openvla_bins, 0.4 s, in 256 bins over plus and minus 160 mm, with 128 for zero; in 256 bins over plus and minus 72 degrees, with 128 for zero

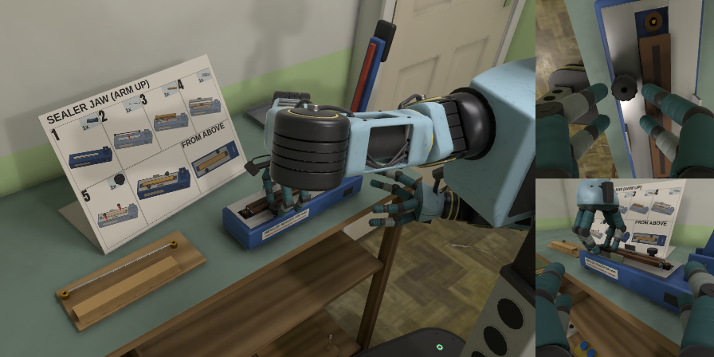R 234 37 1048, -98 -13 13, 18 -60 77, 112, tips 19 -66 131, 19 66 131, -19 66 131, -19 -66 131. L 34 48 1032, -4 79 61, -47 -55 69, 32, tips 18 24 131, 19 -24 131, -19 -24 131, -19 24 131. Base. Camera 757, 4 -79 -62

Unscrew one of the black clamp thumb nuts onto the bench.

128 128 128 128 128 128 255 128 128 128 128 128 128 128 128 128 128 128 128 128 134 120 126 180 169 72 128 128 128 128 128 128 128 128 128 128 128 128 128 128 128
